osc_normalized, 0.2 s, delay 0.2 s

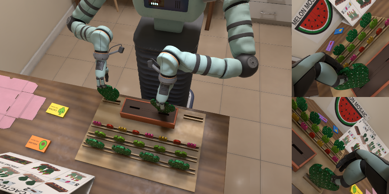R 381 -202 165, 0 0 -100, 100 1 0, 20, tips 13 23 104, 18 56 105, 4 56 106. L 431 71 183, -21 0 -98, -98 0 21, 5, tips 13 -31 104, 18 -47 105, 4 -49 105. Base. Camera 899 179 934, -53 -20 -83, -27 96 -6

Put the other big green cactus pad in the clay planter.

[-0.005, -0.002, -0.075, 0.002, -0.012, 0.000, 0.50, 0.000, 0.000, 0.000, 0.000, 0.000, 0.000, 0.000, 0.000, 0.000, 0.000, 0.002, -0.018, 0.040, 0.002, 0.078, 1.00, 0.004, -0.006, -0.002, 0.000, 0.000, 0.000, 0.000, 0.010, -0.005, 0.000, 0.000, 0.000]
